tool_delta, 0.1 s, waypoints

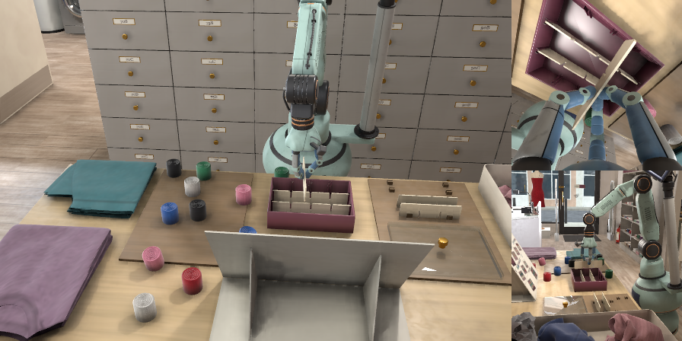R 129 697 1120, 6 100 -1, -100 6 5, 1, tips 0 -10 146, 6 5 145, -6 5 145. Base. Camera 822, 0 52 85, 100 1 0

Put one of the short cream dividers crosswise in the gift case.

R503520507500500505499t500507497i494495496m507495495
